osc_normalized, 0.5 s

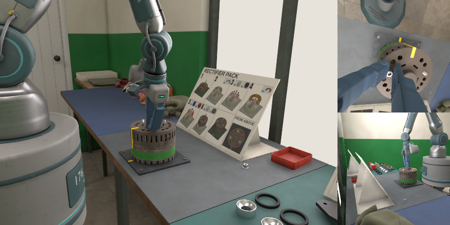R 360 162 135, -6 21 -97, -28 93 22, 11. Camera 328 -632 399, 10 96 -27, 99 -11 0

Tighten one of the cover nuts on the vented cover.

[-0.010, 0.014, 0.005, 0.000, 0.015, 0.028, 0.62]
